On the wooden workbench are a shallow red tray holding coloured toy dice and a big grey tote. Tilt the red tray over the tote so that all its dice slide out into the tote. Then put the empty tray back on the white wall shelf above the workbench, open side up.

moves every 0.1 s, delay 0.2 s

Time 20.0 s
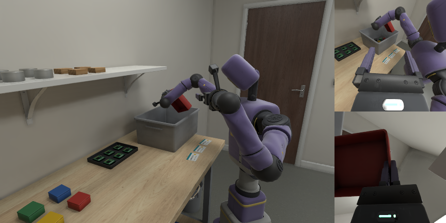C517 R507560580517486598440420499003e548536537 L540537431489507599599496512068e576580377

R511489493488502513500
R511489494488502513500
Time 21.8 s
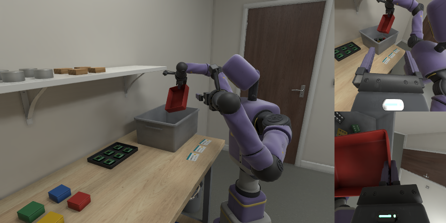C517 R522553568493574567523436573003e580530549 L540537431489507599599496512068e576580377

R502504491489502514500e513504504
R501505490489501514500e513504504
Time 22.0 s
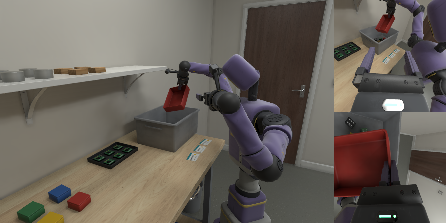C517 R522554567487578561529444577003e581531551 L540537431489507599599496512068e576580377

R500505490489501515500e512511508
R499506490489502515500
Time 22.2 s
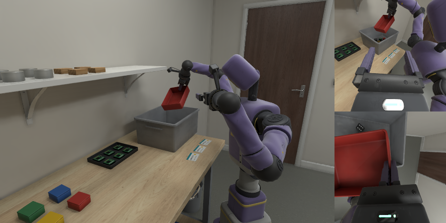C517 R522555565480581555536454581003e585532552 L540537431489507599599496512068e576580377

R498507490488502515500
R497507490489501515500
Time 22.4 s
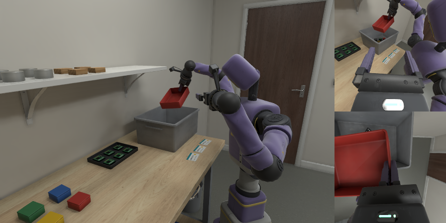C517 R522557562468583546542469585003e589537555 L540537431489507599599496512068e576580377

R497506491490501515500
R498505493491501512500
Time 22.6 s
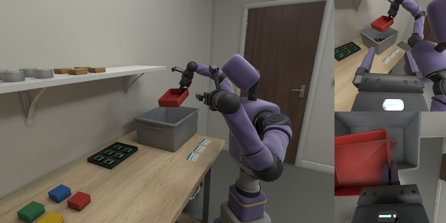C517 R521559560459583539546481587003e591541557 L540537431489507599599495512068e576580377

R500504495493501508500
R501502498497500504500
